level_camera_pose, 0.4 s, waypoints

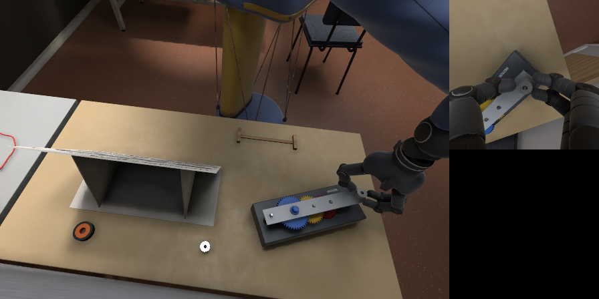R 383 549 215, 1 100 -1, 80 -1 -60, 26, tips 0 -25 158, 15 23 160, -15 24 160. Base. Camera 1472, 4 85 53, 100 -4 0
R596637304501600499580499440026t500500500i500500500m500500500 B500500500

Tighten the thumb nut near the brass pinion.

R596637303501600500599499514027t500499500
